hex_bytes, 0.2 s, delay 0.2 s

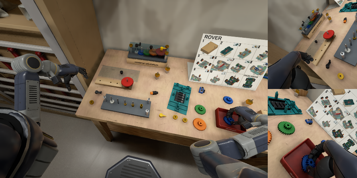R 527 656 254, 0 100 0, -2 0 100, 18, tips 15 32 124, 23 64 125, 7 64 125, -11 43 56, -22 41 51. L -293 522 405, 0 100 0, -60 0 -80, 90, tips 15 6 124, 24 -99 125, 7 -99 125, -10 -40 66, -21 -39 59. Base. Head 12 55. Camera 685, 0 82 57, 100 0 0

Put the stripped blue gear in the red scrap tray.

80F7FE80A800800800F7D800800800800800800800800800800800800800800800800800800800800800102800800800800800800800800800800800800800800800800800800800800
